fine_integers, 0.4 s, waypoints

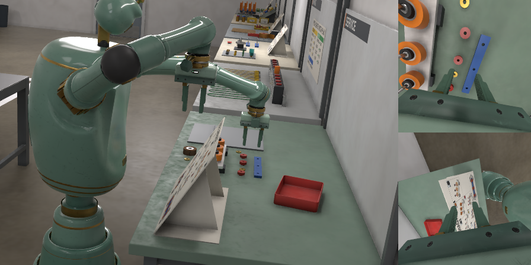R 384 -238 378, 0 1 -100, -100 4 0, 36. L 588 372 99, -1 0 -100, 100 4 -1, 48. Base. Camera 489 -1731 769, -5 95 -30, 99 8 9
38386,-23785,37842,-21775,22592,57,3568,58785,37165,9879,-21783,-22568,163,4760,0,0,0

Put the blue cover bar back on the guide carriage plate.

38368,-23776,37847,-21777,22593,74,3568,62396,36832,6008,-22416,-21997,-19,4815,0,-4,-2
